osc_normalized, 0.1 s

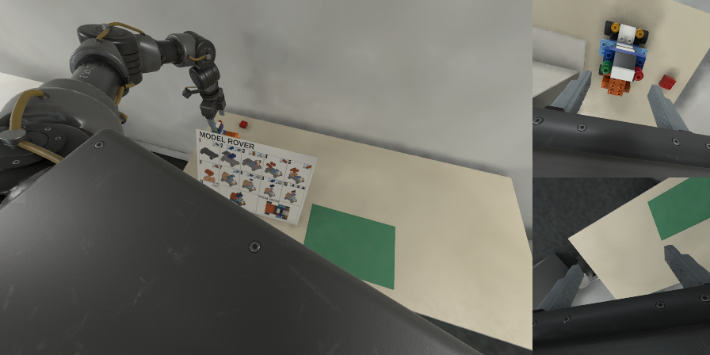R 358 -477 549, 0 0 -100, 0 100 0, 110. L 522 526 174, 0 0 -100, 96 29 0, 77. Base. Head 32 62. Camera 106 35 831, 40 25 -88, 53 -85 0

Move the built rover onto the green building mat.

[0.000, 0.000, 0.000, 0.000, 0.000, 0.000, -1.00, -0.011, 0.033, -0.041, -0.001, 0.001, 0.014, -0.40, 0.000, 0.000, 0.000, 0.000, 0.000]
